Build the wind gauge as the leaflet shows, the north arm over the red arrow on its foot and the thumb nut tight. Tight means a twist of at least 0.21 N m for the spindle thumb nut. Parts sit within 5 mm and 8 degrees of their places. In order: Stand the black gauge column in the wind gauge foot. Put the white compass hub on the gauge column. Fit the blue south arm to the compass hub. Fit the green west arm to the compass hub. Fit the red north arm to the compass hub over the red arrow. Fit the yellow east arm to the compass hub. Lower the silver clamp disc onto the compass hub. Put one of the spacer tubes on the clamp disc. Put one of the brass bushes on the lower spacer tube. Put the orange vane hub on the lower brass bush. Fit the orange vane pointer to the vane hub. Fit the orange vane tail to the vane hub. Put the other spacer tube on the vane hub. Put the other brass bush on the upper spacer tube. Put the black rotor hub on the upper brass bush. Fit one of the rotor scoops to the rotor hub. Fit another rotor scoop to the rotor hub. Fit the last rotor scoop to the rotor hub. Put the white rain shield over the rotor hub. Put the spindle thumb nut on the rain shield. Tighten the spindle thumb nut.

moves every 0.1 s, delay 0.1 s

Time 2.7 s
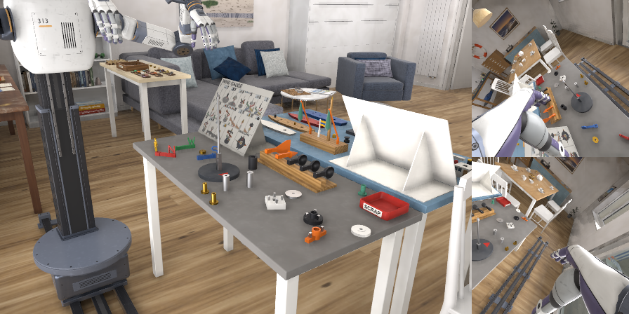C522 R402524575500600500558500419096t515488623i521606624m504606625r487607622l472604602e319482548 L467536645500600500442500581096t515512623i521394624m504394625r487393622l472396602e438542726

R500485500e501482499 L500485500e498484500
R500491500e501488499 L500491500e498490500
L500496500
hold
hold
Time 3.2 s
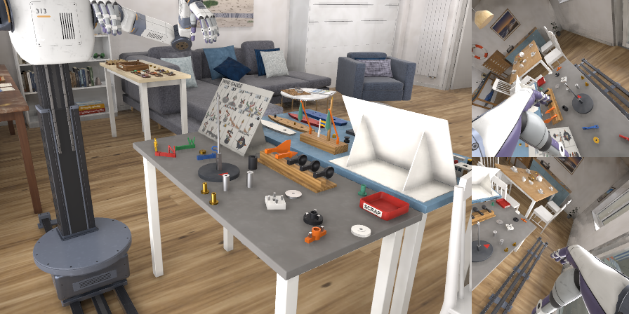C522 R402519575500600500558500419096t515488623i521606624m504606625r487607622l472604602e319475547 L467530645500600500442500581096t515512623i521394624m504394625r487393622l472396602e437535726

hold
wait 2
Li499500500m500507500r500502500
Li497500500m500533494r500520501l501508504
Li495500500m501555473r501551487l503537506
Li495500500m502550457r502562457l507561486
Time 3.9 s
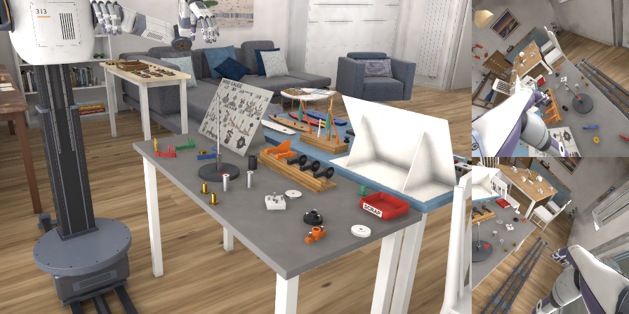C522 R402519575500600500558500419096t515488623i521606624m504606625r487607622l472604602e319475547 L467530645500600500442500581096t515512623i520394624m504406625r487399622l472397603e437535726

Lm502527461r502541448l506553460
Lr502514463l504526456
Lm500503492r501501487l500503474
Lm500501495l500500492
R499500500 Lm500500496r500500496l501500495
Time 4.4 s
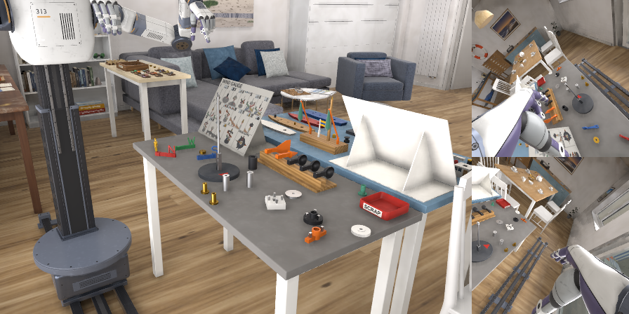C522 R402519575500600500558500419096t515488623i521606624m504606625r487607622l472604602e319475547 L467530645500600500442500581072t515512623i515395624m506457578r490460570l478461565e437535726

R490500496
R478500489500500499500 Lr500500498l500500498
R464501481501500499500 Lr500500499l500499499
R454502475501500499500
R450502474501500499500
